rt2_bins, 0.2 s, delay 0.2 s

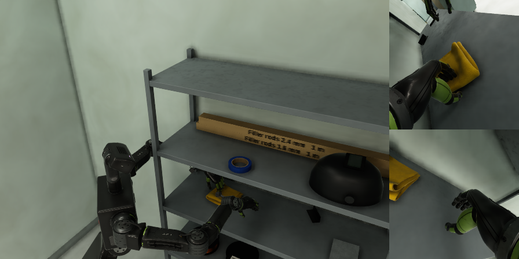R 676 -53 85, 25 13 -96, 85 45 28, 51, tips 15 14 124, 21 80 125, 4 79 125, -13 80 121, -27 82 109. L 579 244 25, 6 4 -100, -59 81 0, 42, tips 15 -18 124, 21 -75 125, 4 -75 125, -13 -76 122, -28 -78 109. Camera 119 -1385 1371, 19 86 -48, 97 -23 -4

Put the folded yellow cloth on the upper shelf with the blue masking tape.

0 128 128 128 128 128 128 120 128 128 128 128 128 128 128 128 128 128 128 128 128 128 128 128 128 128 128 128 128 164 128 125 129 128 132 128 128 131 129 128 133 128 128 132 128
